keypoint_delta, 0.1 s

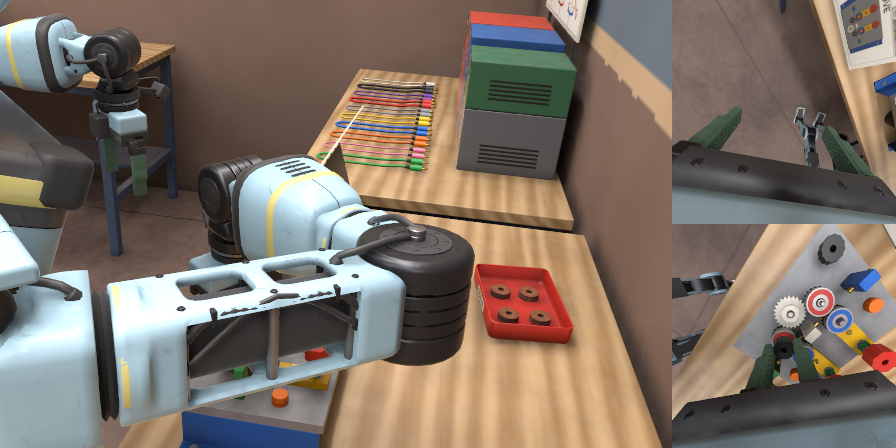R -101 523 711, 0 100 0, 73 0 69, 26. L -334 445 1033, 0 100 0, 62 0 -78, 110. Base. Camera 654, 2 45 89, 100 -6 0

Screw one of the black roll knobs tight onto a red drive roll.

R500500501515500524485500473 L500501500500500500500500500 B500500500
